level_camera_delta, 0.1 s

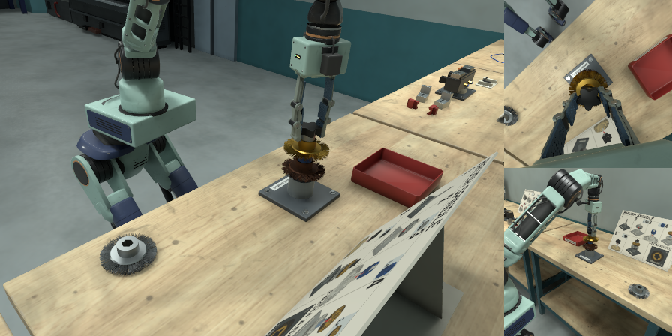R 139 320 710, 0 100 0, 92 0 40, 47. Base. Camera 497, 3 51 86, 100 -6 0

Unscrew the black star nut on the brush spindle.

R502499499500448500490
